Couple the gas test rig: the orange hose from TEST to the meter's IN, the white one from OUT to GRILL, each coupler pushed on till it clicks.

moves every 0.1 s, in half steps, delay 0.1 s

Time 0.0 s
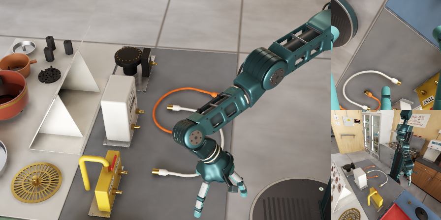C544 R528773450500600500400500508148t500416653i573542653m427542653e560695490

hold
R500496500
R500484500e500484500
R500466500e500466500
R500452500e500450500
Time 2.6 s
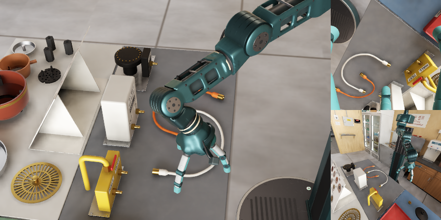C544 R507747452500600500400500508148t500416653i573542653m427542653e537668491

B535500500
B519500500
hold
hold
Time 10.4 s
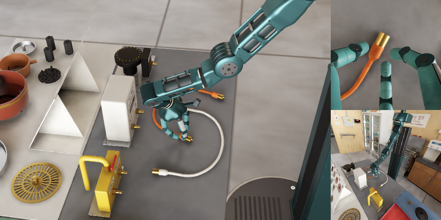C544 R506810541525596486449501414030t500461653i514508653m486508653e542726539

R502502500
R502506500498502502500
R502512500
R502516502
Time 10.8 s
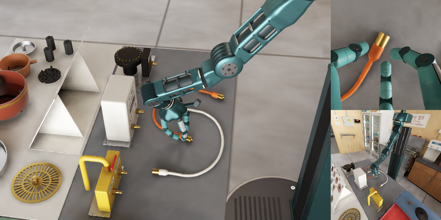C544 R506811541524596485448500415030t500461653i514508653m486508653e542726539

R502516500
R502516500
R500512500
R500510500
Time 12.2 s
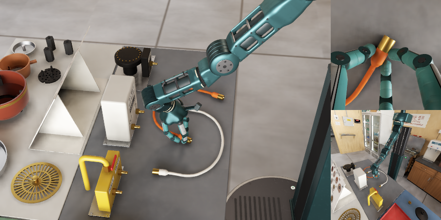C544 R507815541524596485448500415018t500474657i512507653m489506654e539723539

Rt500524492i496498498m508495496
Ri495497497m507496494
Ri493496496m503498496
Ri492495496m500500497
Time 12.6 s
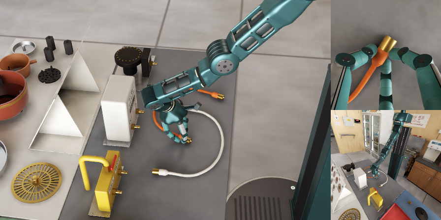C544 R507815541525596485448500415018t500476658i512507653m489506654e539723539

hold
hold
hold
R496496494500502500500i497498499m504498499
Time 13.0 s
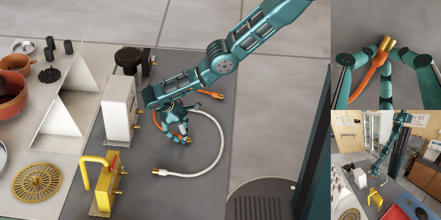C544 R507815541525596485448500415019t500476658i512507653m487507653e538723539

R489484491500506500500i495497498m507496498
R481468485500510498500i494496497m509495498
R477458482500512498500i490494495m513492495
R468456474500514500500i488493493m516491493
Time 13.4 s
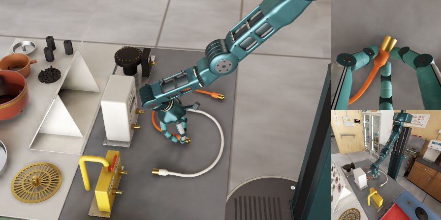C544 R504810539525596484444501417020t500478657i514508654m486508655e536721538

R462460471500516506500i485491492m518489490
R455466467501518510500
R453472463499520512500
R453472461501524514500
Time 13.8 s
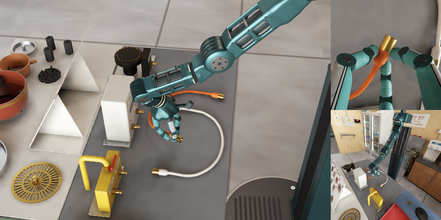C544 R496803532518597482434498424019t500478657i513507654m487508655e532717536

R457474463503526512500
R463478465503528512500
R467480466503530510500
R476484468505532508500
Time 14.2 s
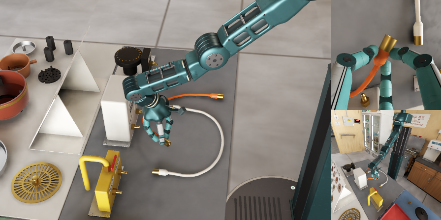C544 R487798525506598482422493438019t500478657i513507654m487508655e529713533

R478484472507534508500
R484488473506534506500
R488490475506534504500
R492492477506534502500
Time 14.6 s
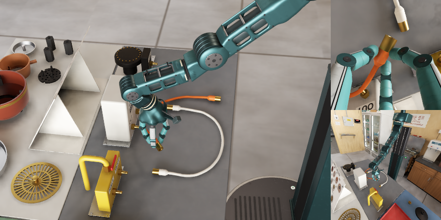C544 R483795519498599485409492458019t500478657i513507654m487508655e528711531

R497496480506534502500
R499498482506532502500
R501500482506532500500
R501500482506532500500
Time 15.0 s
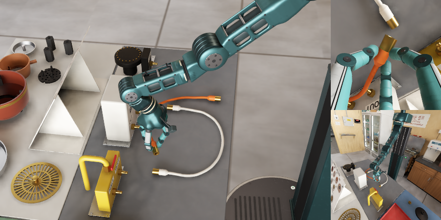C544 R482795515494599491402492480018t500478657i513507654m487508655e528710529

R497498484504532502500
R497500484504532502500
R499500484504532502500
R499500484504532502500
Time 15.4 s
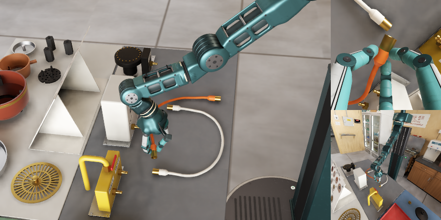C544 R482795512492600496400492503018t500477658i512507653m487508655e528711528

R501502484504534502500
R503502484502534502500
R505504486502532500500
R505504488502530500500
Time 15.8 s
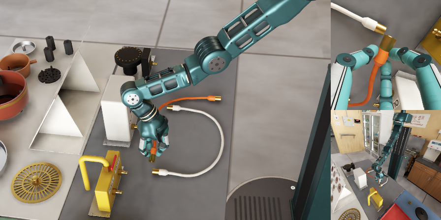C544 R482795509490600501404491526018t500477658i512507653m487508655e531714527

R507504489502528498500
R509506491502524498500
R508504493500518498500
R508504495500514498500
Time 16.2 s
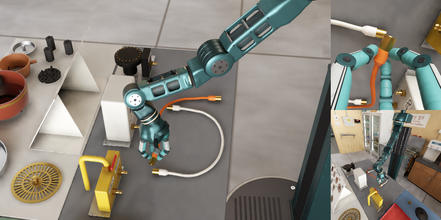C544 R483796506492600504410491543017t500477658i511507653m487507655e533715527

R506502498500510500500
R504502498500506500500
hold
hold
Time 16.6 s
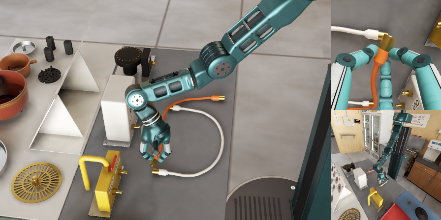C544 R485797506493600504413492548017t500477658i511506653m487507655e534717528

hold
R498498500502502500500
Rt500532484i493496499m508495497
Rt500533482i490494498m509495496
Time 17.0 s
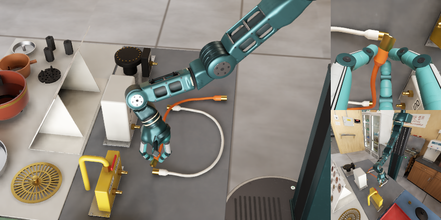C544 R484797506493600505413492549017t500477658i511507653m487507655e533716527

Ri489494498
Ri486492495m512493494
Rt500531484i484491492
Rm513493494
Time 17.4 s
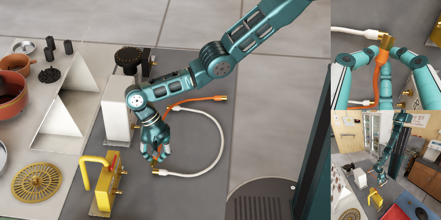C544 R484796506493600505413491549018t500479657i512507656m486508656e533716527

hold
hold
hold
hold
R500500500498504500500
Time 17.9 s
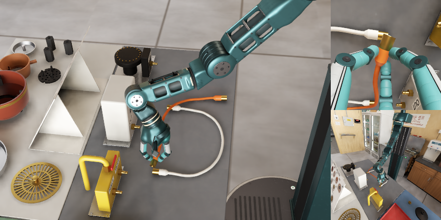C544 R484797506493600505413491549018t500479657i512507656m486508656e533716527

R500500500498508500500
R500502500496512500500
R500502498494516500500
R502502496492520503500
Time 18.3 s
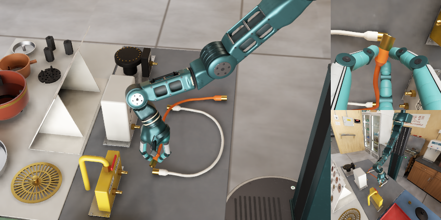C544 R484797506493600503417493555018t500479657i512507656m486508656e535718529

R502502496492524503500
R500502496490526503500
R498504496490528503500
R500506496490528503500
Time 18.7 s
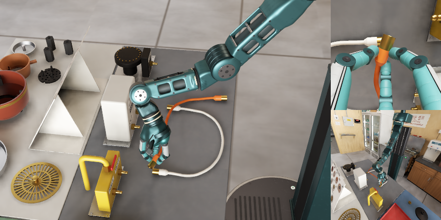C544 R484798504491600498428495569018t500479657i512507656m486508656e539723531

R500504494488528503500
R500504494488528503500
R500502496488528503500
R500502496490528503500
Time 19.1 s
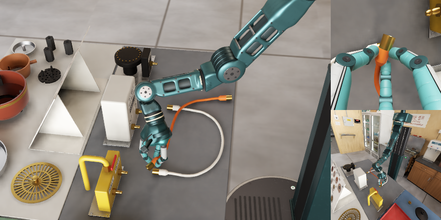C544 R484798503488599492443500582018t500479657i512507656m486508656e544727534

R502504496490528501500
R500504494490528501500
R500504494488528503500
R500504494490528503500
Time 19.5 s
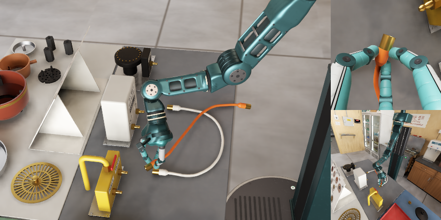C544 R484799502485598487460506592018t500479657i512507656m486508656e549731536

R500504496490526503500
R500502496492522503500
R502502498492518503500
R500500498494514502500
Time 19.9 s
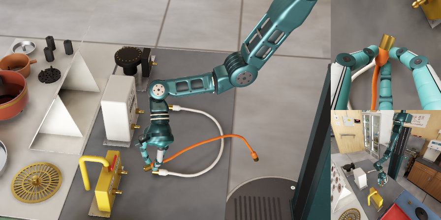C544 R484800501481597484475511596018t500479657i512507656m486508656e554734537

R500502498496510500500
R498500498498506500500
hold
R500500500
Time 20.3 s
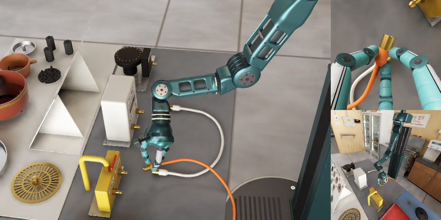C544 R483800500480597483480513597018t500479657i512507656m486508656e556735537

hold
hold
hold
hold
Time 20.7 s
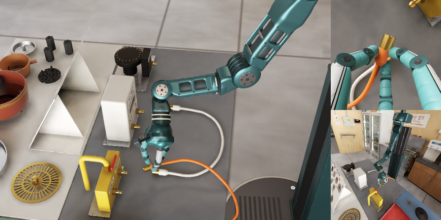C544 R484800500480597483480513597018t500479657i512507656m486508656e556735537

hold
hold
hold
hold
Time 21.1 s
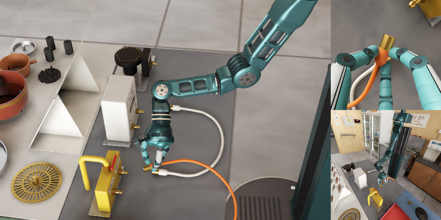C544 R484800500480597483480513597018t500479657i512507656m486508656e556735537

hold
hold
hold
hold
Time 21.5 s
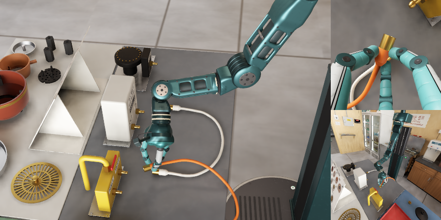C544 R483800500480597483480513597018t500479657i512507656m486508656e556735537

hold
hold
hold
hold
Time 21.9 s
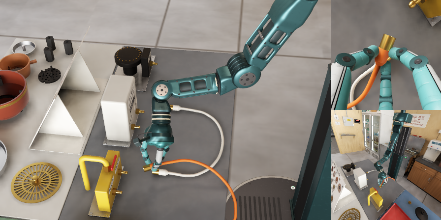C544 R484800500480597483480513597018t500479657i512507656m486508656e556735537

hold
hold
hold
hold
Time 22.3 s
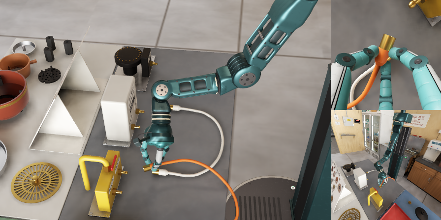C544 R483800500480597483480513597018t500479657i512507656m486508656e556735537

hold
hold
hold
hold
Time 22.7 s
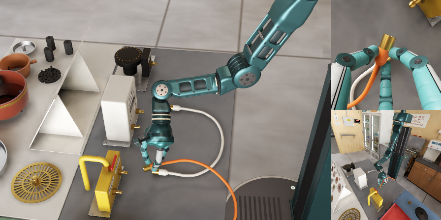C544 R483800500480597483480513597018t500479657i512507656m486508656e556735537

hold
hold
hold
hold
